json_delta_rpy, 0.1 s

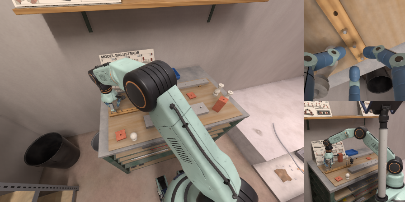R 508 328 93, 0 0 -100, -51 86 0, 32, tips 0 -24 147, 21 12 147, -20 12 146. Base. Head -14 50. Camera 47 191 646, 62 -16 -77, -24 -97 0

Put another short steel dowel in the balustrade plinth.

{"arm": {"position": {"x": 0.0, "y": 0.2, "z": -7.7}}}
